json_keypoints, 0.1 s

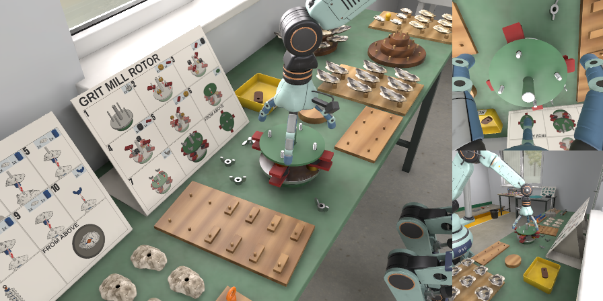R 440 220 854, 0 0 -100, 73 69 0, 142, tips 0 -94 139, 81 47 139, -82 47 139. Base. Camera 200 930 1441, 39 -66 -65, -88 -47 -6
{"arm": {"points": [440.0, 220.1, 974.4, 381.5, 164.2, 854.3, 499.0, 275.8, 854.5], "thumb": [0.0, -94.2, 139.3], "index": [81.5, 46.9, 139.3], "middle": [-81.5, 47.2, 139.4]}, "base": [0.0, 0.0, 0.000]}

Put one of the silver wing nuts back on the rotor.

{"arm": {"points": [440.1, 220.2, 1002.9, 381.4, 164.1, 883.0, 498.9, 275.8, 882.8], "thumb": [0.0, -94.0, 138.8], "index": [81.1, 46.7, 139.4], "middle": [-81.9, 46.9, 139.1]}, "base": [-0.1, 0.2, 0.000]}
